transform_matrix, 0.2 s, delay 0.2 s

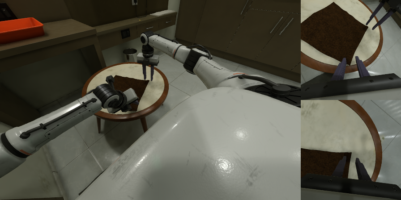R 552 -498 520, 0 0 -100, -90 -44 0, 38. L 442 -260 526, 24 -50 -83, -41 -83 38, 38. Camera 123 -57 978, 45 -48 -75, -73 -68 0
right matrix: 0.440 -0.898 0.000 0.552 -0.898 -0.440 -0.004 -0.498 0.003 0.002 -1.000 0.520; gripper: 0.038
left matrix: 0.880 -0.407 0.245 0.442 -0.243 -0.828 -0.505 -0.260 0.408 0.385 -0.828 0.526; gripper: 0.038

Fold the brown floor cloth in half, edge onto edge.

right matrix: 0.440 -0.898 -0.003 0.550 -0.898 -0.440 -0.004 -0.498 0.002 0.004 -1.000 0.522
left matrix: 0.721 -0.645 0.252 0.441 -0.465 -0.720 -0.515 -0.267 0.514 0.254 -0.819 0.530
